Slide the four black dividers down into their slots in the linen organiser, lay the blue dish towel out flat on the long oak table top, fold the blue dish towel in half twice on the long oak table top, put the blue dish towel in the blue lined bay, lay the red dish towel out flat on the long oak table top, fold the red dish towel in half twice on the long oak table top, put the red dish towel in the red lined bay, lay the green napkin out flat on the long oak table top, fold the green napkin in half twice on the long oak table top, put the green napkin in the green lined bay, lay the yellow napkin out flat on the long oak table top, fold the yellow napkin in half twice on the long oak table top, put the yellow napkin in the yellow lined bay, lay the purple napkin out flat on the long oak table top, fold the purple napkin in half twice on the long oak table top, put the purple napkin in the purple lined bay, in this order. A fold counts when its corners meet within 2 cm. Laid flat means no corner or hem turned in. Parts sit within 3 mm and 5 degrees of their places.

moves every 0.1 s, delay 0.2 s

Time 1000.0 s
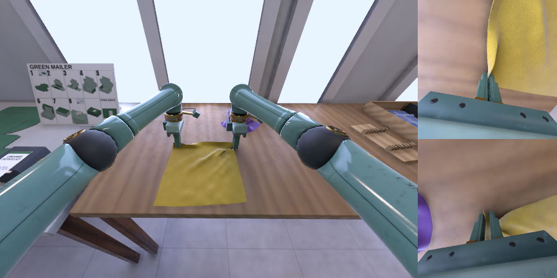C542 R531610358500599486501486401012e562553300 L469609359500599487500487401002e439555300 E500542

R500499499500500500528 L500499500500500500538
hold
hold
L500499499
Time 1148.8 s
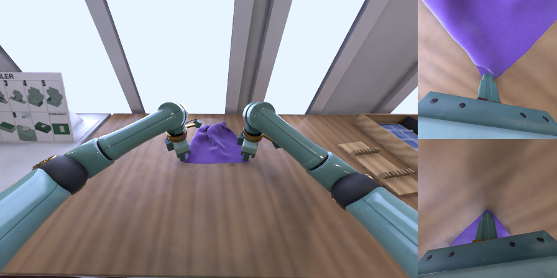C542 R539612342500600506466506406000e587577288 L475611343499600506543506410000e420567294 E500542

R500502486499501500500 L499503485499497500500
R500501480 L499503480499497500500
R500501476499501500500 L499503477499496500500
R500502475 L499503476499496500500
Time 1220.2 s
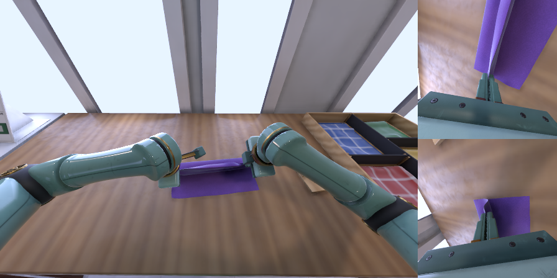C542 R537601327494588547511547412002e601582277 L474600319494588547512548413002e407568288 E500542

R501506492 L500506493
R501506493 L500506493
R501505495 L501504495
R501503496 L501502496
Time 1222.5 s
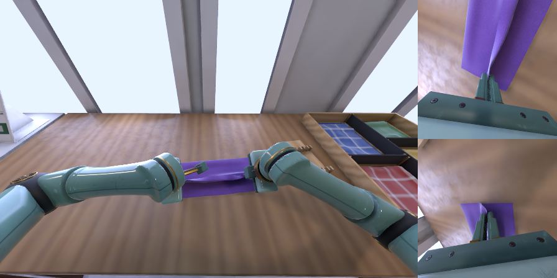C542 R538608321494588547511547413020e604586271 L476607314494588547512548413017e408573286 E500542

hold
hold
hold
hold
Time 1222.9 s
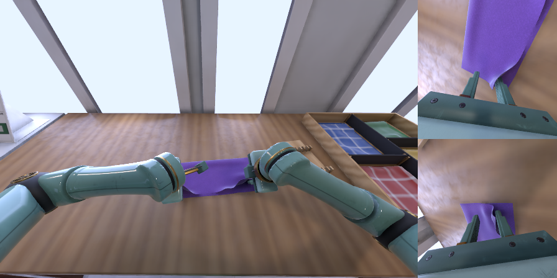C542 R538608321494588547511547412036e604586271 L476607314493588547513548413036e408573286 E500542

hold
R500499499500500500516 L500499499500500500516
R500498500499500500500 L500498499499501500500
R500496500497500500500 L500496499497501500500
R499493500494501499500 L499493500494500500500
R499490501492501499500 L499490500492501499500
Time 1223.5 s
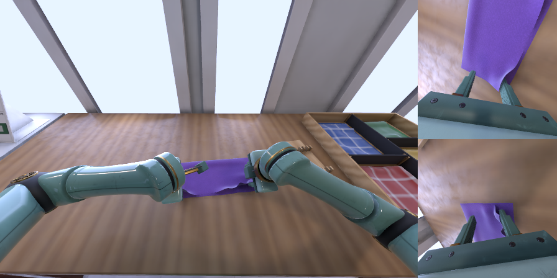C542 R538607321494588546511547412052e604586272 L476607314494588547512547413052e408573286 E500542

R500489502491501499500 L499490500491501498500
R500490503490501499500 L499491501490501498500
R500494503487501498500e494484516 L500494501487501499500
R500498502484500498500 L500497501484500498500
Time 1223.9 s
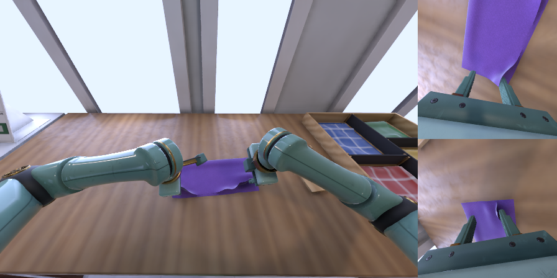C542 R538604321496593536510537408052e602580278 L475603314496593537512537408052e408569288 E500542

R500500501483500498500 L500500501483500498500
R500500501483500498500 L500500502483500498500e505498503
R500500501483500498500 L502500502483500498500
R500500501484500499500 L502501503484500497500
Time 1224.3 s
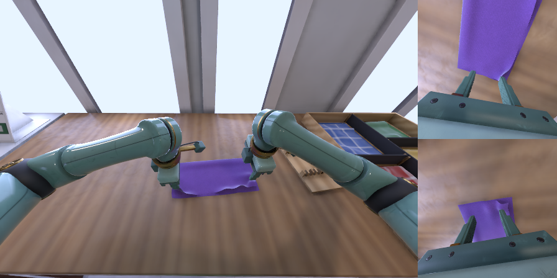C542 R537603322499599515511515402052e599572284 L475602314498599515512515402052e408565289 E500542

R501500501488500499500 L501501503488500498500
R500500500493500499500 L500500501493500499500
R500500499497500500500 L500499500497500500500
hold
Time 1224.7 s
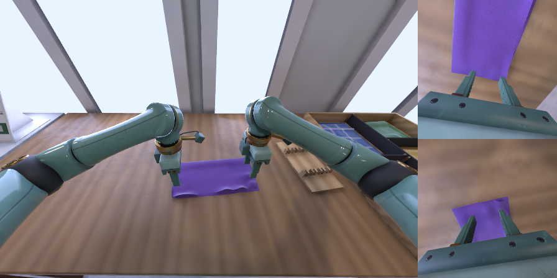C542 R538603323501600491511491401052e596566289 L476602316501600492512492401052e411564291 E500542

hold
R500499500500500500500
hold
hold
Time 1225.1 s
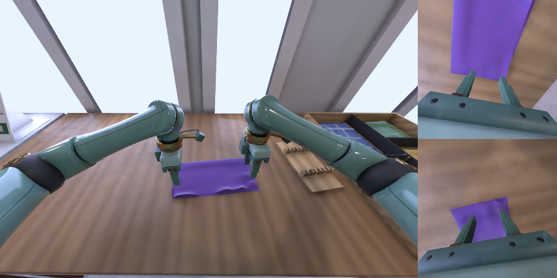C542 R538603323501599489511489401052e595565290 L476602316501599489511489401052e411563292 E500542

hold
R500500500
R500500501 L499500501 B499500500
R499500503 L499500503 B497499500
R499499505 L499499505 B495499500
R499499506 L500499506 B493499500
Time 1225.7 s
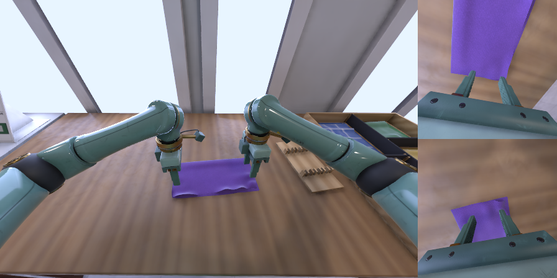C542 R538603323501599488511488401052e595565290 L476602316501599489511489401052e411563291 E500542

R498499507 L499499508 B491499500
R498499509 L498499509 B490498500
R499499511 L498499510 B489498500
R499500512 L499500512 B488498501
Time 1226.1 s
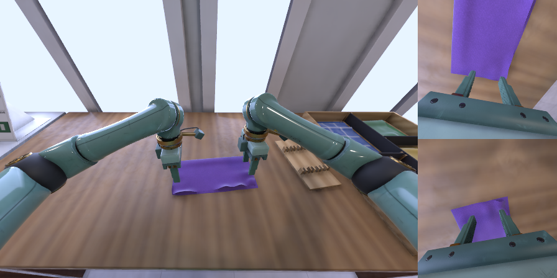C542 R537603326501599488511488401052e593565291 L475602319501599489512489401052e412563292 E500542

R497499512e489503504 L498500513 B487498501
R497499513 L497499514 B486498500
R498500514 L497499514 B485497500
R498499515 L498499515e508502502 B484497500
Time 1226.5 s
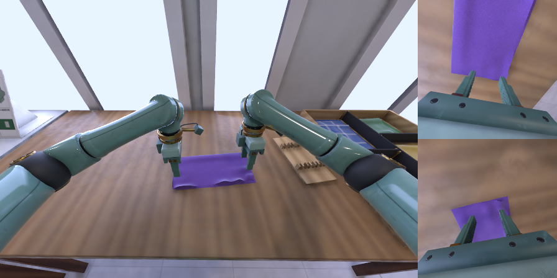C542 R536603331501599488511488401052e589565292 L475602325501599489511489401052e414563293 E500542

R498499515 L498499515e509503502 B484497500
R497499515 L497499515 B484498500
R497499516 L498500515 B484498501
R497499516 L497500515 B484497501
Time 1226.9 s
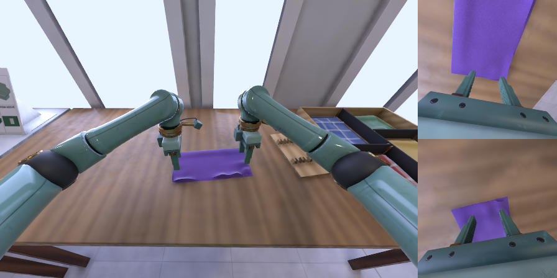C542 R535603338501599488511488401052e584565294 L473602332501599489511489401052e417563294 E500542

R498499515 L497499515 B485497500
R498500514 L498499514 B486498500
R497500513 L498499514 B486498500
R497499512 L498499513 B487498500
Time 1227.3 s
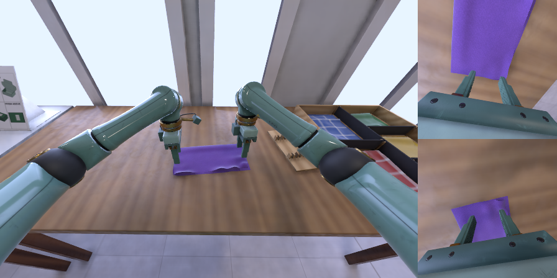C542 R534603345501599488511488401052e577564296 L472602338501599489511489401052e420563295 E500542

R499499511 L499499511 B488498500
R499499511 L498500510 B489498500
R498499509 L498500509 B490498501
R499499507 L499499507 B492498501
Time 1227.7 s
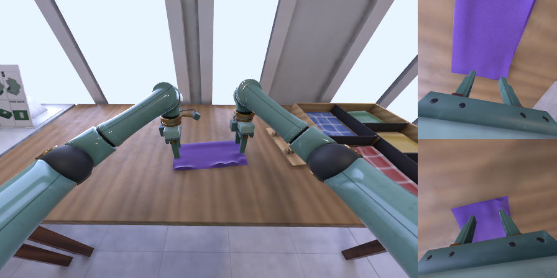C542 R533603351501599488511488401052e571562298 L471602344501599489511489401052e424562296 E500542

R499500505 L500499505 B494499500
R500500504 L499499504 B495500500
R499499503 L499499503
hold
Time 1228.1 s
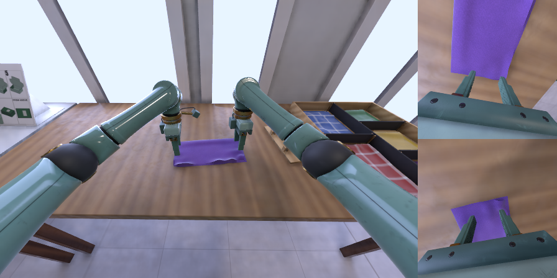C542 R533603354501599488511488401052e567560299 L471602348501599489511489401052e427562297 E500542

hold
hold
hold
R500500500501500500534 L502500500501500500534
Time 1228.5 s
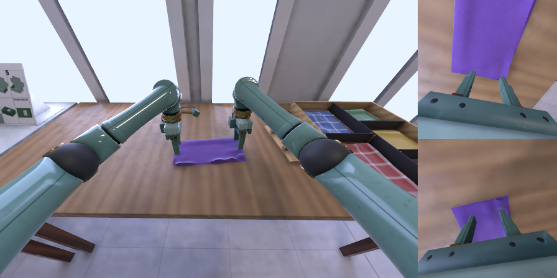C542 R532603355501599488511488401052e566560299 L471602348501599489511489401052e427561297 E500542

R499502501502500500500 L504502502502500500500
R498504501503500500500 L508505503503501500500
R498505502505500501500 L510507504504501501500
R498506503505501501500 L511507505505501501500
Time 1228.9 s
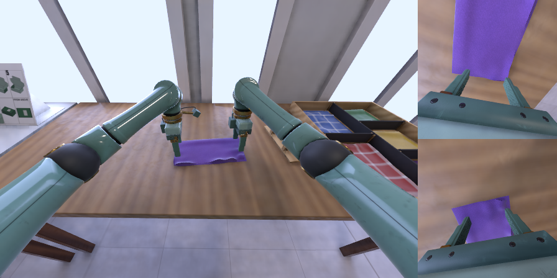C542 R532604356501599490511490401086e566560299 L472603349501600490511490401086e428562297 E500542

R498507503505501501500 L511507506505501500500
R498507502505500501500 L510507505505501500500
R500507501504500500500 L507507503504500501500
R500506500 L504506502
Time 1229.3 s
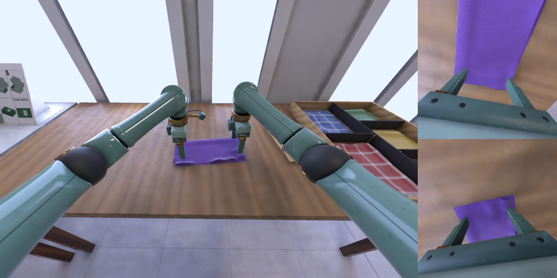C542 R531606357500600497510497401086e568564298 L476606351500600497510497401086e432564297 E500542

R499506499 L501506501
R499506499 L500506500
R500505500 L500506499
R500503500 L500504499
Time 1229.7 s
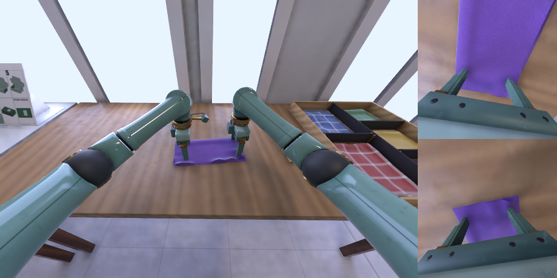C542 R531610357500600500510500400086e569567297 L478609353499600500510500400086e434566297 E500542

R500502500 L500502499
hold
hold
hold
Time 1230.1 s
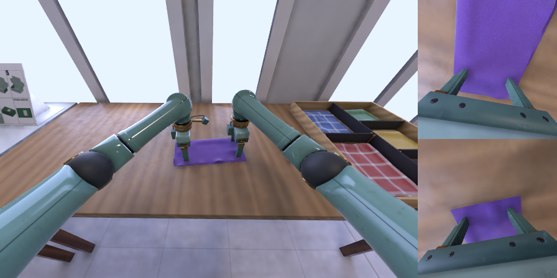C542 R531612358500600500510500400086e568567296 L478611353500600500510500400086e434567296 E500542

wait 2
R500500499500498500500 L500500496500498500500
R499501499500496500500 L500500493500496500500
R498501500500493500500 L501501488501493500500
R498500501500490500500 L502501483500490500500
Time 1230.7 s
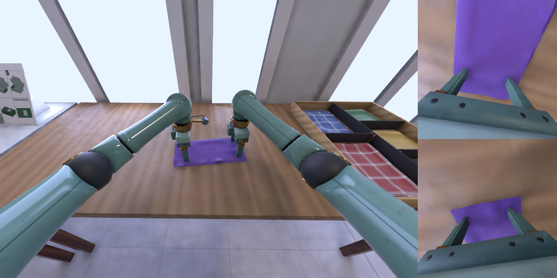C542 R531612357500600500512500401086e568567296 L478611352500600500512500401086e433567296 E500542

R498500501500488500500 L502501480500488500500
R497500502501487500500 L503501478500488500500
R496500501501487500500 L503501477500488500500
R495501501500487500500 L503501478500487500500
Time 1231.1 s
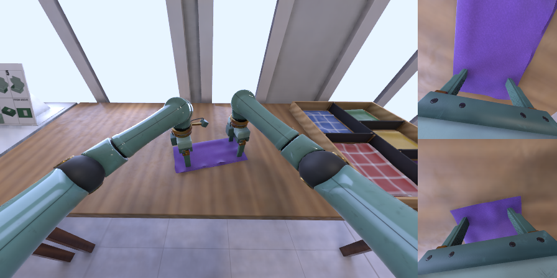C542 R530612358500600500527500404086e567567297 L479611344500600501527501404086e428569295 E500542

R494500501500488500500 L504502479499487500500
R494500501500488501500 L505502480499487500500
R494500500500487501500 L506501479500487500500
R493500499500487500500 L506501478500487500500e494502498
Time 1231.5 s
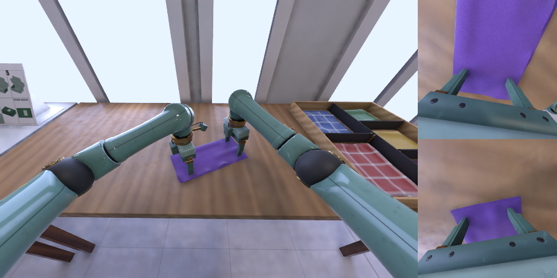C542 R528612359500600500545500411086e565567297 L481611335500600500545500411086e423569294 E500542

R492501499501487500500 L507501479500487500500
R491501499501487500500 L508501480500487500500
R491501498500487500500 L507501480500487500500
R492501498500488500500 L506501481500488501500
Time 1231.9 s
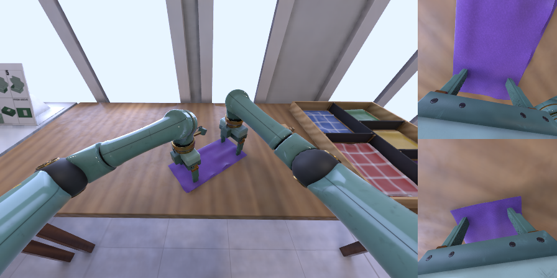C542 R525611358499600500562501421086e563566297 L483611326500600501562500421086e420569293 E500542

R493501499500491500500 L505501486499491501500
R496501499500495500500 L503501491499495500500
R498501499500498501500 L501502496500498500500
hold
